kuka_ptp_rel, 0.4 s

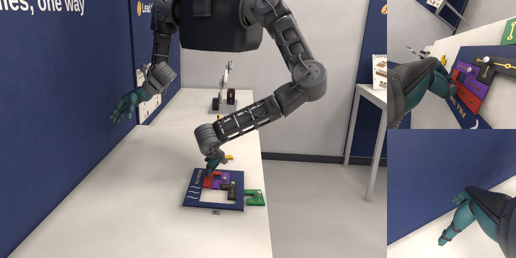R joints 3 11 -46 118 -40 -108 150, 438 -120 237, 74 8 -67, -11 -97 -24, 96, tips 15 -12 123, 21 106 124, 4 106 125, -13 107 122. L joints 33 46 -78 93 92 -76 -147, 276 166 38, 0 -38 -93, 100 6 -2, 2, tips 15 -35 125, 16 -59 126, 7 -45 64, -10 -42 57. Torso joints 529. Base. Camera 1133 775 589, -73 -59 -34, -62 78 -1

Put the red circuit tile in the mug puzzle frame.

L: PTP_REL {A1 -0.21, A2 -0.47, A3 -0.08, A4 -0.83, A5 -0.14, A6 0.20, A7 -0.42}
L: GRIP(0.0)
L: SET_thumb({thumb_x -0.1, thumb_y 6.0, thumb_z 2.2})
L: SET_index({index_x -1.0, index_y -6.5, index_z 2.2})
